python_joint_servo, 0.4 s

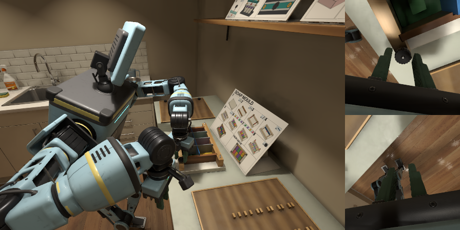R joints 152 69 -112 115 -73 96 59, 420 -360 200, 0 0 -100, -24 -97 0, 22. L joints 123 3 -96 91 97 -84 154, 440 -64 92, 0 0 -100, 92 -39 0, 36. Torso joints 417. Base. Camera 519 -677 674, -15 86 -49, 99 15 -4
right.servo_j([2.654, 1.207, -1.947, 2.010, -1.276, 1.682, 1.022])
right.gripper.move(0.022)
left.servo_j([2.141, 0.053, -1.677, 1.580, 1.689, -1.469, 2.685])
left.gripper.move(0.036)
torso.move(0.417)
base.move(0.000, 0.000, 0.000)

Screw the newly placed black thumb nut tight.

right.servo_j([2.653, 1.206, -1.947, 2.010, -1.277, 1.682, 1.022])
left.servo_j([2.152, 0.051, -1.689, 1.578, 1.702, -1.460, 2.898])
